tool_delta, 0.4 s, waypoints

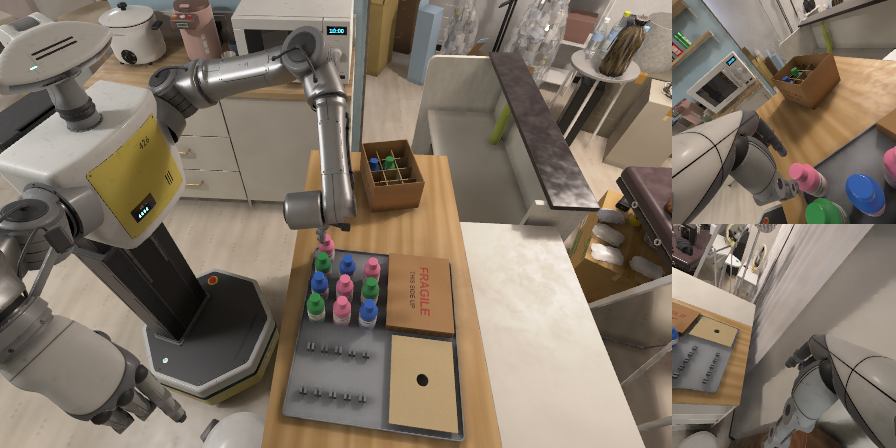R -238 470 116, 0 100 0, 88 0 -48, 71, tips 9 -10 133, 17 108 136, 6 47 81, -11 43 72. L -32 757 581, 0 100 0, -16 0 -99, 23, tips 14 -23 134, 17 -78 136, 7 -47 80, -11 -44 71. Base. Camera 900, 0 78 62, 100 0 0

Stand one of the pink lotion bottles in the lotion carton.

R499500500500500500501t500500500i500505499m500500501r500500500 L503502529500500500499t501500500i500500500m500500499r500500499 B500500500
